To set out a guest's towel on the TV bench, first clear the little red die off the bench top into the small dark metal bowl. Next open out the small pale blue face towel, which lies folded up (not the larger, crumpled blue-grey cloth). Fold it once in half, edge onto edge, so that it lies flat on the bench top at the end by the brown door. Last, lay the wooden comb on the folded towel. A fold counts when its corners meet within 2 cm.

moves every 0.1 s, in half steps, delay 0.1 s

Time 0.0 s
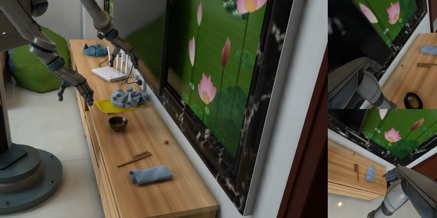C526 R430636539500600501600500496093t515490622i521603619m504605623r487605619l472601598e347526545 L464632632500600500400500504093t515510622i521397619m504395623r487394619l472398598e382521642

hold
Lm500501500
Li498500500m500515501r500508502l500502501
Li496500500m500539494r500536501l501519507
Li495500500m501557477r501558485l504543503
Lm502549466r503559464l508559481
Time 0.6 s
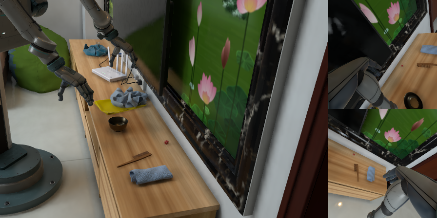C526 R430636539500600501600500496093t515490622i521603619m504605623r487605619l472601598e347526545 L464632632500600500400500504079t515510622i517397619m504436616r487432620l473420605e382521642

Lm502527472r504536463l509546467
Lr502514474l506523471
Lm501503494r501502490l502506489
Lr501501495l501501498
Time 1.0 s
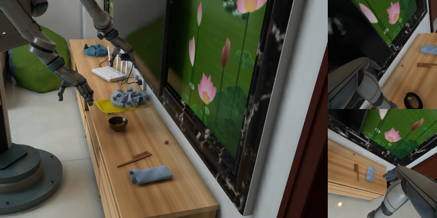C526 R430636539500600501600500496093t515490622i521603619m504605623r487605619l472601598e347526545 L464632632500600501400500504065t515510622i516397619m506463588r491468581l481467574e382521642

Ll501501498
Lr500501497
Ll501500498
hold
Ll501500499
hold
L502498499502502499500t500491500i499507502
L507492493505506497500t500488500i499511503e510492524
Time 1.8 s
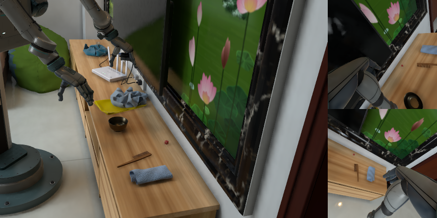C526 R430636539500600501600500496093t515490622i521603619m504605623r487605619l472601598e347526545 L464632632501600501400500504062t515508622i516398619m507464587r491468578l482468571e382521642

L510484486511510495500t500489500i500510503e520486551
L516476480517518494500t500489500i500510502
L518470477522524493500t500489500i500511502
L521466473522524491500t500490500i500511501
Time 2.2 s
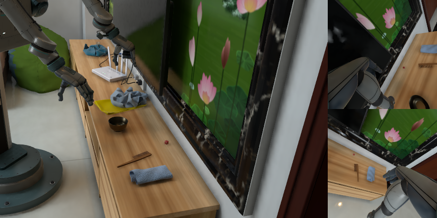C526 R430636539500600501600500496093t515490622i521603619m504605623r487605619l472601598e347526545 L468627629507599511401505516039t515492622i515413623m507464587r491468578l482468571e385519650

L522468472522524491500t500493500i500512501
L524468471521524489500t500495500i500505500
L525468472521524489500t500496500i500502500
L522468472521524489500t500495500i500502500
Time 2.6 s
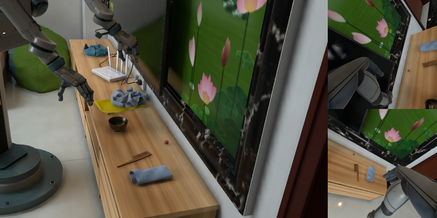C526 R430636539500600501600500496093t515490622i521603619m504605623r487605619l472601598e348526545 L473620623518595525407508535026t515484622i515422623m507464587r491468578l482468571e385519650

L522470475520524490500t500502500i500497500
L522470475520524490500t501489497i501511499m500501497r500501497l501500498
L522472475520522490500t500498500i500498500m499500500r500501500l501500500
L518476479516518492500t500498500i500499500r500500501
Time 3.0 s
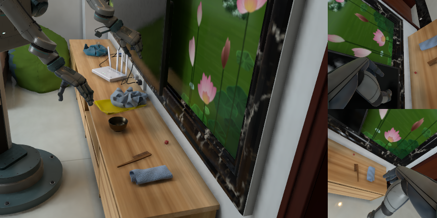C526 R430636539500600501600500496093t515490622i521603619m504605623r487605619l472601598e348526545 L478613617530588535415508552017t516477621i516427623m506464585r492469577l482468570e385519649

L514482484513514494500i499499500
L510488489508510495500
L504492495503506498500
L502496499r500500499
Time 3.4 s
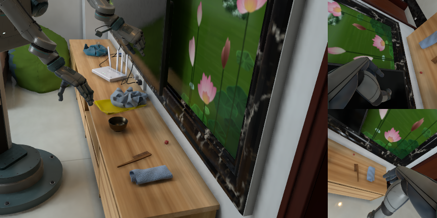C526 R430636539500600501600500496093t515490622i521603619m504605623r487605619l472601598e347526545 L481610615536585539420507560019t515479622i515426623m506464587r491469579l482468570e385520648

L502498499500500500500
hold
hold
L500502500
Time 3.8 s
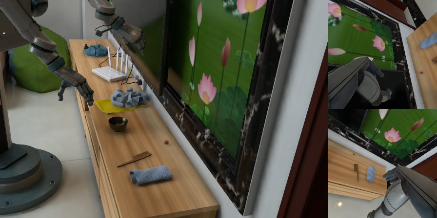C526 R430636539500600501600500496093t515490622i521603619m504605623r487605619l472601598e347526545 L481609615536585539420507560019t515479622i515426623m506464587r492469578l482468570e385520649

R500504500 L498506501
R500512500e500512500 L500512500e493512493
R500518500e499520503 L500518500e495520496
R500524500e499524503 L500524500e498526501
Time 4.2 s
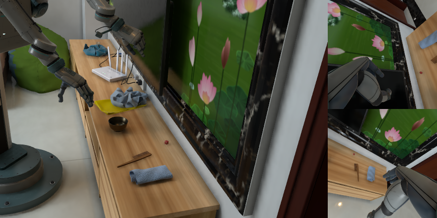C526 R430639539500600501600500496093t515490622i521603619m504605623r487605619l472601598e347528545 L481612615536585539420507560019t515479622i515426623m506464587r492469578l482468570e384522647

R500530500e501530502 L501530502e498530501
R500538500e500538500 L500536500e500538500
R500544500e501542497 L500542500e500542500
R500548500e500546493 L500548500e501544494
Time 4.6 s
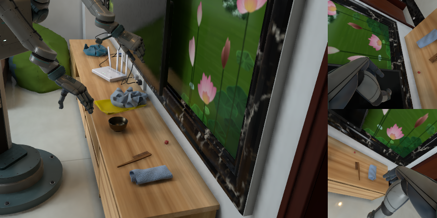C526 R430647539500600501600500496093t515490622i521603619m504605623r487605619l472601598e348536545 L481620615536585539420507560019t515479622i515426623m506464587r492469578l482468570e384530647

R500550500e501548490 L500552500e502544492
R500544500e500544496 L500546500e500542496
R500540500e500540500 L500540500e499540498
R500540500e500540500 L500540500e500540500
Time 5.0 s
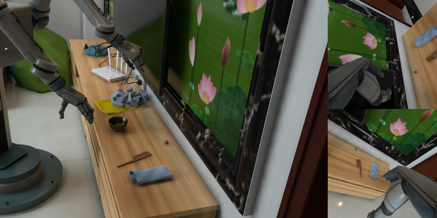C526 R430657539500600501600500496093t515490622i521603619m504605623r487605619l472601598e348546544 L481630615536585539420507560019t515479622i515426623m506464587r492469578l482468570e385540646

R500542500e500540500 L500540500e500540500
R500542500e500542500 L500542500e500540500
R500538500e498540501 L500538500e499540503
R500538500e498540501 L500540500e499540503
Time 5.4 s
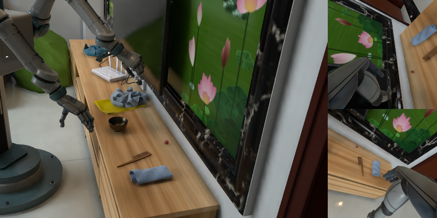C526 R430666539500600501600500496093t515490622i521603619m504605623r487605619l472601598e348555544 L481639615536585539420507560019t515479622i515426623m506464587r492469578l482468570e385549646

R500542500e500542500 L500542500e500542500
R500542500e501540502 L500542500e500540500
R500538500e499538503 L500538500e498538501
R500540500e499540498 L500540500e500540500
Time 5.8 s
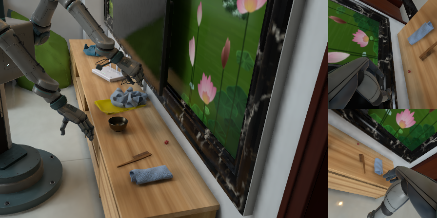C526 R430675539500600501600500496093t515490622i521603619m504605623r487605619l472601598e348564544 L481648615536585539420507560019t515479622i515426623m506464587r492469578l482468570e385558646

R500542500e499542498 L500542500e500540500
R500542500e500540500 L500542500e500540500
R500538500e499538503 L500538500e498538501
R500540500e500542500 L500540500e500540500
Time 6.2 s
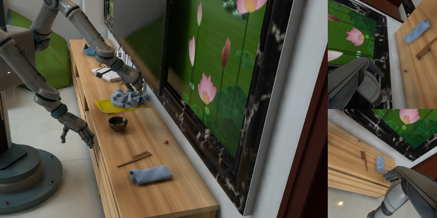C526 R430684539500600501600500496093t515490622i521603619m504605623r487605619l472601598e348573544 L481658615536585539420507560019t515479622i515426623m506464587r492469578l482468570e385567646

R500540500e499540498 L500540500e500540500
R500540500e500540500 L500540500e500540500
R500538500e499538503 L500538500e498538501
R500542500e500542500 L500542500e500540500
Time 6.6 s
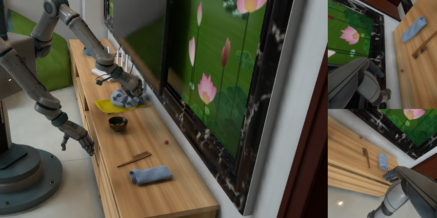C526 R430693539500600501600500496093t515490622i521603619m504605623r487605619l472601598e348582544 L481666615536585539420507560019t515479622i515426623m506464587r492469578l482468570e385576646

R500540500e500540500 L500540500e500540500
R500538500e498538501 L500538500e498538501
R500538500e500540500 L500538500e500540500
R500542500e500542500 L500542500e500540500
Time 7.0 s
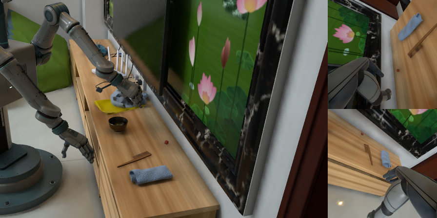C526 R430702539500600501600500496093t515490622i521603619m504605623r487605619l472601598e348591544 L481675615536585539420507560019t515479622i515426623m506464587r492469578l482468570e385584646

R500542500e500542500 L500542500e500540500
R500542500e500542500 L500542500e500540500
R500538500e498540501 L500538500e500540500
R500540500e500540500 L500540500e500540500
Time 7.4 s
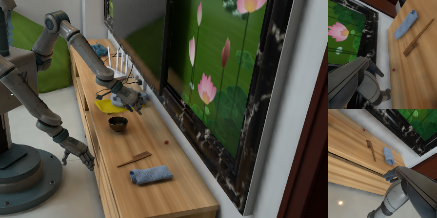C526 R430711539500600501600500496093t515490622i521603619m504605623r487605619l472601598e348600544 L481684615536585539420507560019t515479622i515426623m506464587r492469578l482468570e385594646

R500540500e500540500 L500540500e500540500
R500540500e500540500 L500540500e501540502
R500542500e500540500 L500542500e500540500
R500540500e500540500 L500540500e500540500
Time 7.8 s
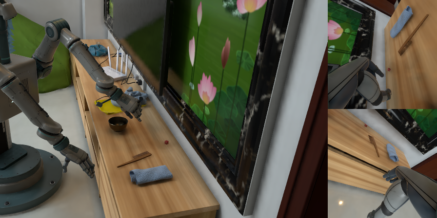C526 R430720539500600501600500496093t515490622i521603619m504605623r487605619l472601598e348609544 L481693615536585539420507560019t515479622i515426623m506464587r492469578l482468570e385602646

R500538500e498538501 L500538500e498540501
R500536500e499538506 L500536500e498538504
R500530500e499532510 L500530500e498536508
R500524500e498526508 L500524500e500530507
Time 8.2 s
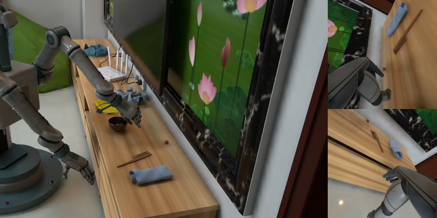C526 R430728539500600501600500496093t515490622i521603619m504605623r487605619l472601598e348617545 L481701615536585539420507560019t515479622i515426623m506464587r492469578l482468570e384611647

R500518500e498518504 L500516500e499520503
R500512500e500510500 L500510500e500510500
Le500504500
hold
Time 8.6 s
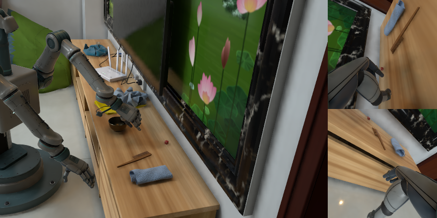C526 R430730539500600501600500496093t515490622i521603619m504605623r487605619l472601598e348620545 L481703615536585539420507560019t515479622i515426623m506464587r492469578l482468570e384614648

R500500500
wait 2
L522504493
L546508487
L569514483
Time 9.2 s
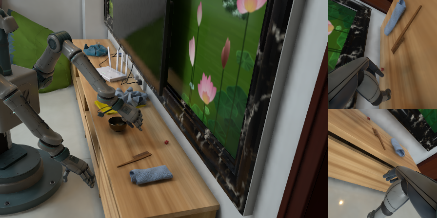C526 R430730539500600501600500496093t515490622i521603619m504605623r487605619l472601598e348620546 L486704614536585539420507559019t515479622i515426623m506464587r492469578l482468570e389616648

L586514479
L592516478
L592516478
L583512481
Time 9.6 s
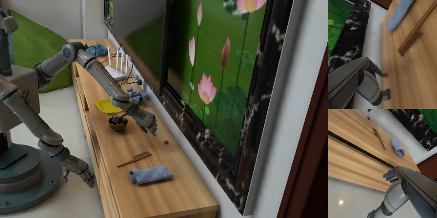C526 R430730539500600501600500496093t515490622i521603619m504605623r487605619l472601598e347620546 L505707608536585539420506559019t515479622i515426623m506464587r492469578l482468570e405631651

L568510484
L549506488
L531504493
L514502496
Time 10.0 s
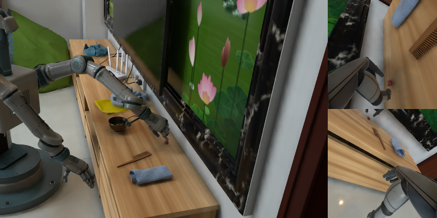C526 R430730539500600501600500496093t515490622i521603619m504605623r487605619l472601598e348620546 L516709606536585539420506560019t515479622i515426623m506464587r492469578l482468570e413643650

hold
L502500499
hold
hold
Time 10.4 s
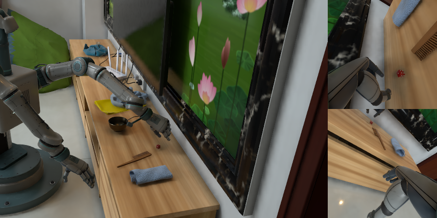C526 R430730539500600501600500496093t515490622i521603619m504605623r487605619l472601598e348620546 L517709605536585539420507560019t515479622i515426623m506464587r492469578l482468570e413644650

hold
hold
L490496492496504505500
L482496486489506509500
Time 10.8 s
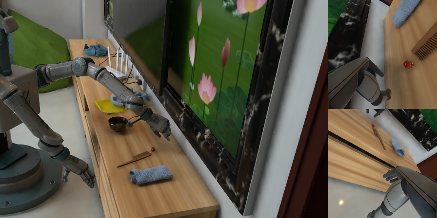C526 R430730539500600501600500496093t515490622i521603619m504605623r487605619l472601598e348620545 L516709605536586538421506561019t515479622i515426623m506464587r492469578l482468570e413644650

L476496480485508514500
L473500479485510517500e525514562
L483494487489506509500e527524566
L498492501e514516534
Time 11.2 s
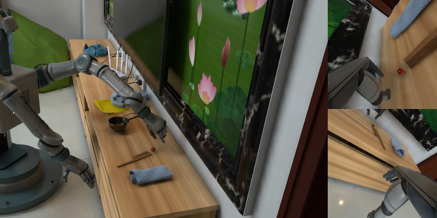C526 R430730539500600501600500496093t515490622i521603619m504605623r487605619l472601598e348620545 L511708600530592527424506564019t515479622i515426623m506464587r492469578l482468570e416645661

Le504506510
hold
hold
L491500489502502499500
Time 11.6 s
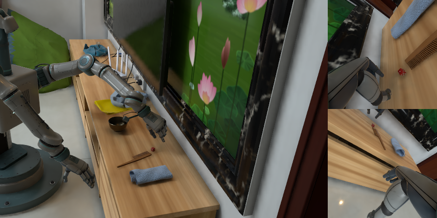C526 R430730539500600501600500496093t515490622i521603619m504605623r487605619l472601598e348620545 L511708600530592527424506565019t515479622i515426623m506464587r492469578l482468570e417646662

L478502472505502497500
L465504456507502493500
L458506448509502492500
L465510456509502492500
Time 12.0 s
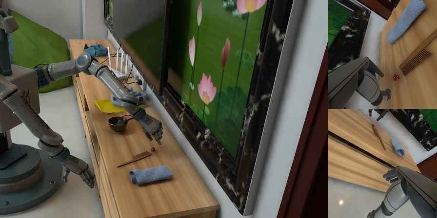C526 R430730539500600501600500496093t515490622i521603619m504605623r487605619l472601598e348620545 L504709592534589531425506566019t515479622i515426623m506464587r492469578l482468570e414643656

L480520472508500495500
L494526490
L504524502
L506516506
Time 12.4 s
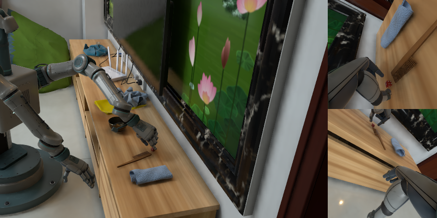C526 R430730539500600501600500496093t515490622i521603619m504605623r487605619l472601598e348620545 L502713589536587534425505566019t515479622i515426623m506464587r492469578l482468570e414644652

hold
hold
hold
L501502502
L502506503
